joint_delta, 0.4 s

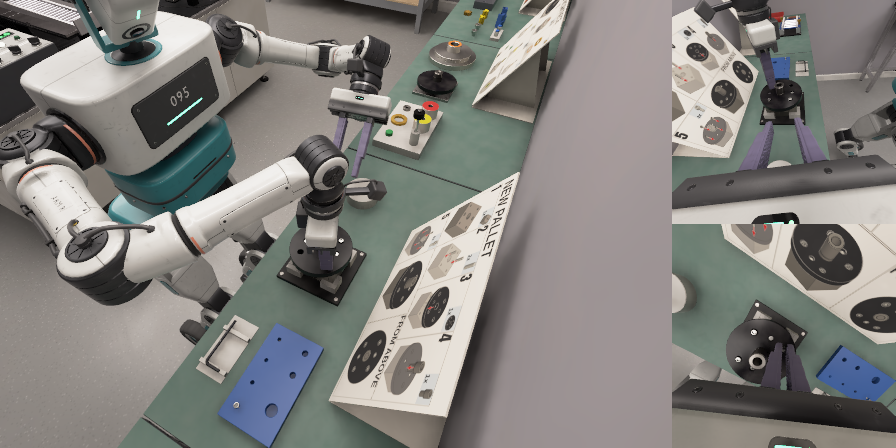R joints 95 21 -86 80 -86 96 36, 512 -84 92, 0 0 -100, 40 -92 0, 8. L joints 49 52 -32 111 -76 76 -34, 452 110 147, 12 -78 -62, -99 -15 0, 40. Torso joints 313. Base. Camera 710 -409 695, -29 54 -79, 89 46 -1

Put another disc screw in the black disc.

R500500500500500500500514
